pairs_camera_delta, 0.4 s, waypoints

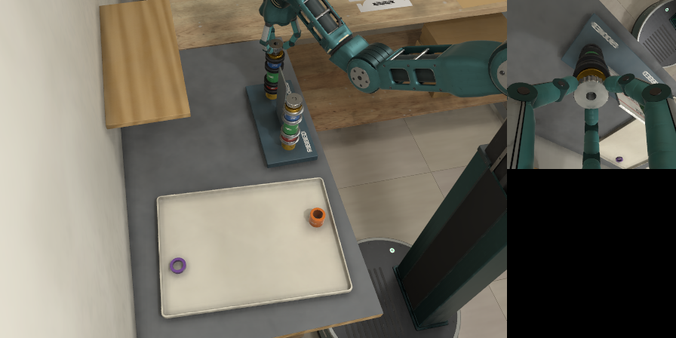R 63 -348 1316, -2 56 83, 37 77 -51, 37, tips 0 -27 151, 23 13 151, -23 13 152. Base. Camera 1124, 2 -56 -83

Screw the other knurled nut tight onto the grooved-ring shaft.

position x=+0 y=+4 z=+3 rotation rx=-0.4 ry=+13.6 rz=+20.2 grip=-15 thumb thumb_x=+0 thumb_y=+6 thumb_z=-3 index index_x=-6 index_y=-7 index_z=-3 middle middle_x=+7 middle_y=-7 middle_z=-3
